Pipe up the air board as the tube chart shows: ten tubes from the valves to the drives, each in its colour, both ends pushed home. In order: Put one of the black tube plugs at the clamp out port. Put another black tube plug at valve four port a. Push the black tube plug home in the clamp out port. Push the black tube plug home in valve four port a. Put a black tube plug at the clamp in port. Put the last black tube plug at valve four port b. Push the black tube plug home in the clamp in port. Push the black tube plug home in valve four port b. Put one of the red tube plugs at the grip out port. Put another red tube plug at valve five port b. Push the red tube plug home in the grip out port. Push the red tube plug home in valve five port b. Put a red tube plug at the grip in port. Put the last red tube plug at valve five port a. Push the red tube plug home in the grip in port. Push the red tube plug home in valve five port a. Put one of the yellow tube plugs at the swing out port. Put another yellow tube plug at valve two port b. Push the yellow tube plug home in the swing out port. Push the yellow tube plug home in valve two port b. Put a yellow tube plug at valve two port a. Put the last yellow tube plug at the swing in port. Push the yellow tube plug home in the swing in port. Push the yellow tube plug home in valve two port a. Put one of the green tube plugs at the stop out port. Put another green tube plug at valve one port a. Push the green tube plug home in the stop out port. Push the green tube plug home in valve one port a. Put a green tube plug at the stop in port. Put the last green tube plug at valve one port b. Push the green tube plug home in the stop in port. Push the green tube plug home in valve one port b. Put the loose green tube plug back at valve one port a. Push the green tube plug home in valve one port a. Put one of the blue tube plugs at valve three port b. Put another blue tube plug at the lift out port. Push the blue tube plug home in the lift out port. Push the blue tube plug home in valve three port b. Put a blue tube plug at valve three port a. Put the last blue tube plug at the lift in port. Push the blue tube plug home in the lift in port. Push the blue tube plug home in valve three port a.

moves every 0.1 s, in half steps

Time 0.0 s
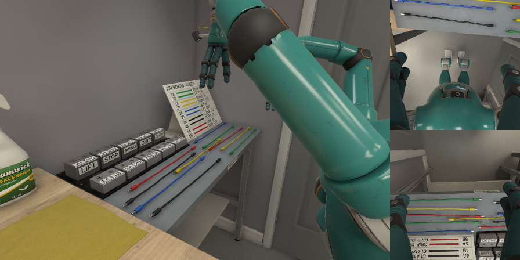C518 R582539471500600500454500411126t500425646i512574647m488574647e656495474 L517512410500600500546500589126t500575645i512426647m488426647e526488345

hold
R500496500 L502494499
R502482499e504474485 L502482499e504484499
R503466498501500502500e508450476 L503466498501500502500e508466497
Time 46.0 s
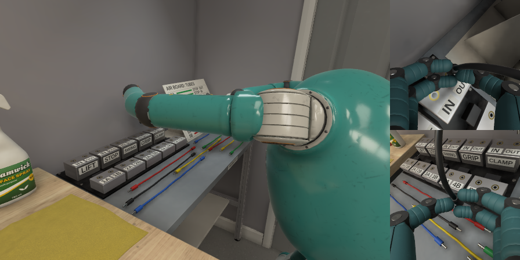C518 R499565475416548475489529595001t500490629i512511631m488505629e614532523 L449571503517566573594466509000t500509628i512489630m488496630e473531394

L488492496
L494496498
hold
hold
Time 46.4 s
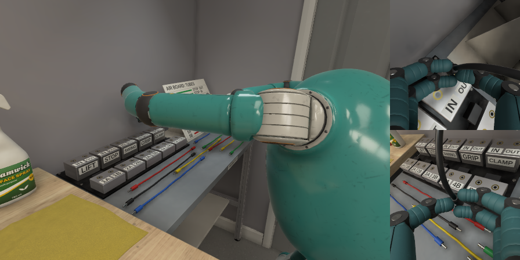C518 R499565475416548475489529595001t500490629i512511631m488505629e614532523 L448570503517566573594466508000t500509628i512489630m488496630e474530395

hold
Lt500488490i500519487
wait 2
L498502499i500518488m500496503
hold
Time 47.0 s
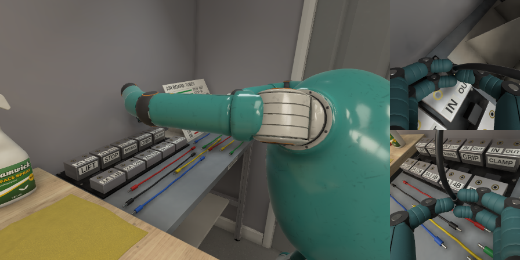C518 R499565475416548475489529595001t500490629i512511631m488505629e614532523 L448571503517566573594466509000t500509628i512489630m488496631e474530395

hold
hold
L506504502497500500500
L512508504494500501500
L520512507490500500500
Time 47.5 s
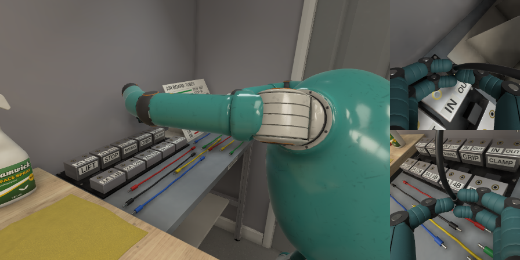C518 R499565475416548475489529595001t500490629i512511631m488505629e614532523 L449571503517568572594467509000t500509628i512488630m488496630e474530395

L521516508490500500500
L515518506493500500500
L506518502496500499500
L502514501
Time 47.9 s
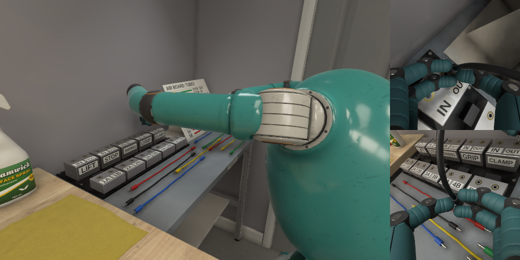C518 R499565475416548475489529595001t500490629i512511631m488505629e614532523 L453575504517572568594467511000t500509628i512488630m488496630e475530398

L500514500
L500512500
L500510500
L500514500t500487490m500497503
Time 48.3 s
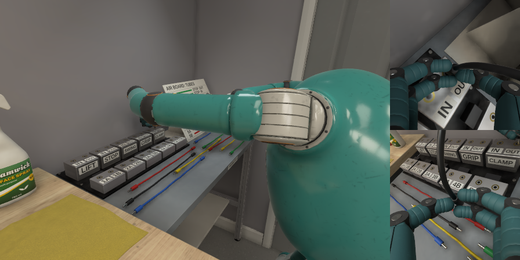C518 R499565475416548475489529595001t500490629i512511631m488505629e614532523 L453577504517572568594467511000t500509628i512488630m488496630e476531398

L500518500t500486489i500520486m500498502
L500520500t500484487i500522484m500499502
Li500522483m500500501
L498520499i500521485m500500502
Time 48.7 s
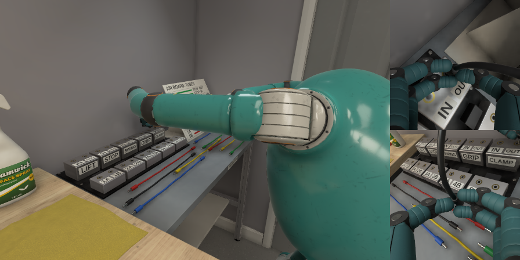C518 R500565475416548475489529595001t500490629i512511631m488505629e614532523 L453577505517571568594467511000t500509628i512489630m488496630e476531398

hold
L501520498
hold
hold
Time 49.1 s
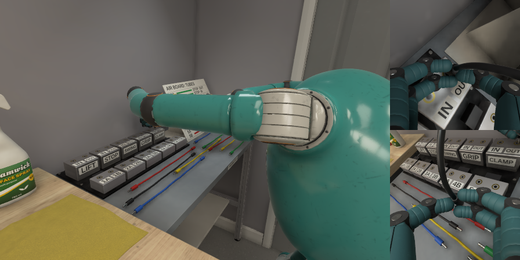C518 R499565475416548475489529595001t500490629i512511631m488505629e614533523 L452577504517571568594467511000t500509628i512489630m488496630e476531398

L500516500
L500512500
L501502498
L501494498
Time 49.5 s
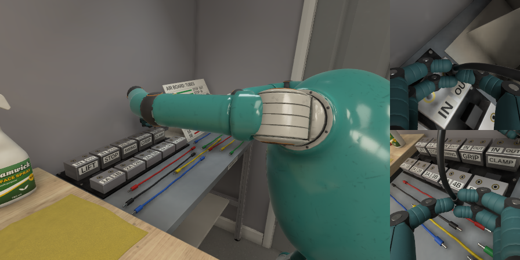C518 R499565475416548475489529595001t500490629i512511631m488505629e614533523 L452577504517572568594467511000t500509628i512488630m488496630e475531398

L498484499
L492476497t500487489i500519486m500496503
R500500500 L486476495t500488491i500518488m500495504
L482482495
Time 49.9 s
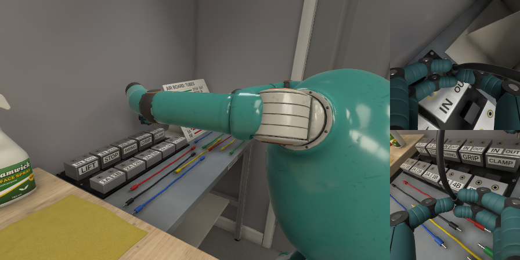C518 R499565475416548475489529595001t500490629i512511631m488505629e614532523 L451573504517572568594467511000t500509628i512488630m488496630e475529398

L483486496i500518487
L488492496
hold
hold
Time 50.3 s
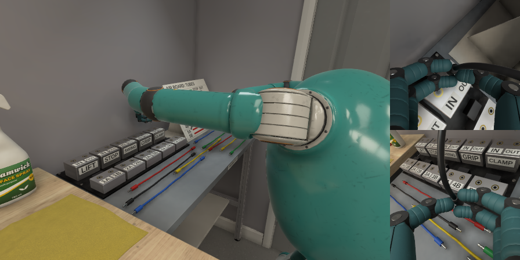C518 R499565475416548475489529595001t500490629i512511631m488505629e614532523 L448571503517572568594467511000t500509629i512488630m488496630e476528399

hold
L502500501497500508500
L505500503494500515500
L508500506493500524500e493474493
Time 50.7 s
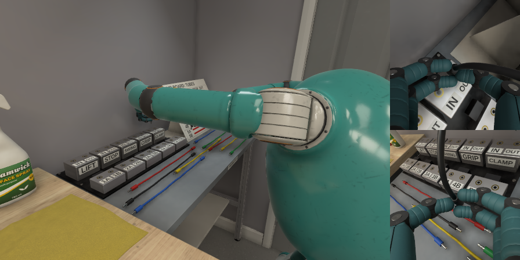C518 R499565475416548475489529595001t500490629i512511631m488505629e614532523 L449571503511575566596475512000t500509629i512488630m488496630e475526398

L513502506490500527500
L511502505492500526500
L507498505493500520500
hold
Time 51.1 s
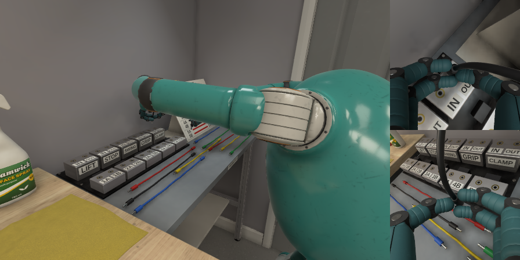C518 R499565475416548475489529595001t500490629i512511631m488505629e614533523 L450571504498579561599492512000t500509629i512488630m488496630e475521398

hold
hold
L507506500498500499500
L513512499
L513518499497500498500
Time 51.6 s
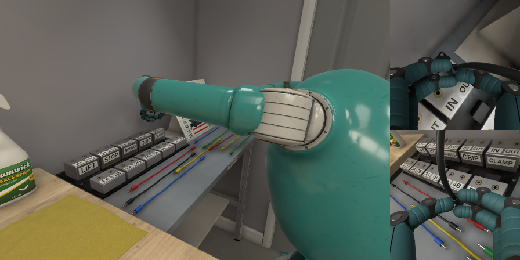C518 R499565475416548475489529595001t500490629i512511631m488505629e614533523 L451571504499579561599492513000t500509629i512488630m488496630e475521398

L508520499
L506518499
L503516500
L500512500
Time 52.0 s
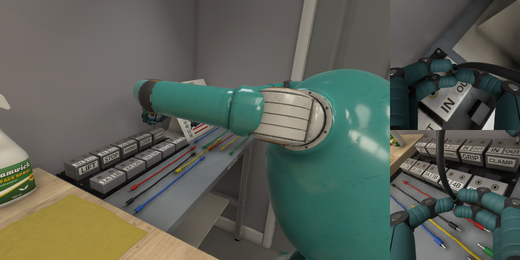C518 R499565475416548475489529595001t500490629i512511631m488505629e614533523 L453576504499580560599491513000t500509629i512488630m488496630e475523398

L500512500
L500512500
L500512500
L498512499t500487490i500519486
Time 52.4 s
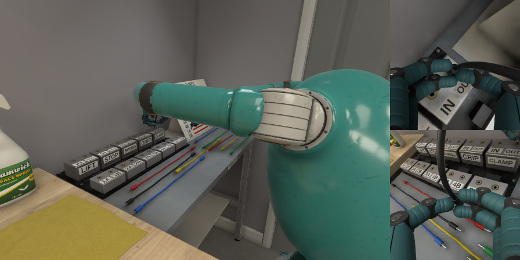C518 R499565475416548475489529595001t500490629i512511631m488505629e614533523 L453577504499580560599491513000t500509629i512488630m488496630e475524398

L498514499t500486489i500520485m500497503
Lt500485487i500521484m500498502
L498514499t500484487m500499502
hold
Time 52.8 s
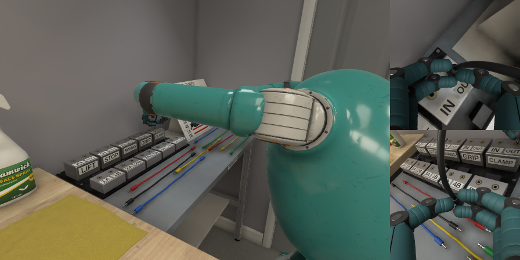C518 R499565475416548475489529595001t500490629i512511631m488505629e614533523 L453577504499580560599492513000t500509628i512488630m488496629e475524398

hold
hold
L498516499
L498518499
L498520499
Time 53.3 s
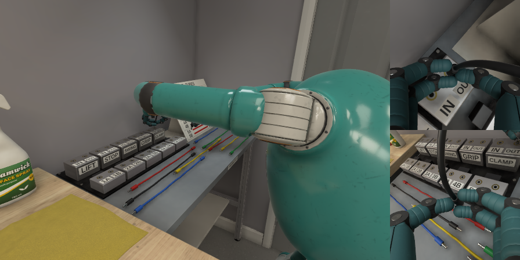C518 R499565475416548475489529595001t500490629i512511631m488505629e614533523 L453577505499580561599492513000t500509628i512488630m488496629e475524398

L497522498
hold
Li500522483m500498504
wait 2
L497516498t500491494i500512492m500499502
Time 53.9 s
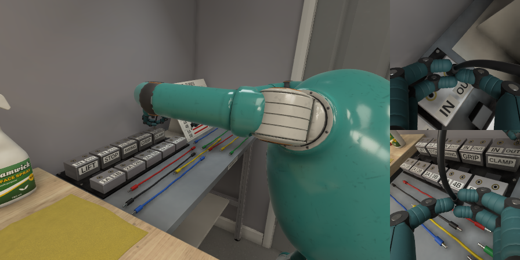C518 R500565475416548475489529595001t500490629i512511631m488505629e614533523 L453577505499579561599492512000t500509628i512488630m488496629e475524398

L498512499t500499500i500501500m500501500
L498512499497500500500t500502500i500499500m500498500
L498510499499504502500t500503500i500497500m500497500
L496500499503514507500t500504500i500496500m500495500
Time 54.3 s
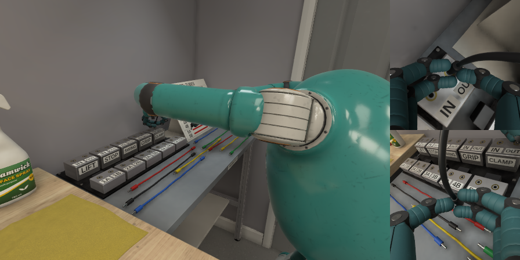C518 R499565475416548475489529595001t500490629i512511631m488505629e614533523 L453579504499580560599492512002t500510628i512487631m488496629e475524398

L496490499506526516500t500506501i500494500m500490501
L497492498508538523500i500497500
L497494500512546525500i500501500m500493501
L498498503515548528500i500502500
